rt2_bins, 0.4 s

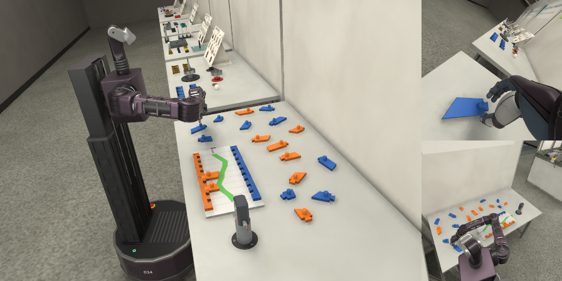R 341 139 56, 0 -1 -100, -8 100 0, 30, tips 12 18 105, 20 60 106, 6 61 106, -8 34 55, -18 32 50. Base. Camera 654 -1420 773, -15 87 -47, 99 10 -13

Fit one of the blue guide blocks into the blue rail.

0 126 135 117 127 129 128 160 128 128 128 128 128 128 128 128 128 128 128 128 128 128 128 128 128 128
